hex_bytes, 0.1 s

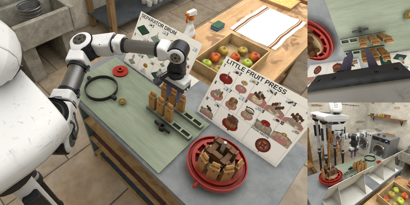R 93 721 659, 0 100 0, -74 1 67, 37. Base. Camera 931, 1 75 66, 100 -2 0

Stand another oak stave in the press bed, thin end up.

7F28288AE800800800A9B800800800
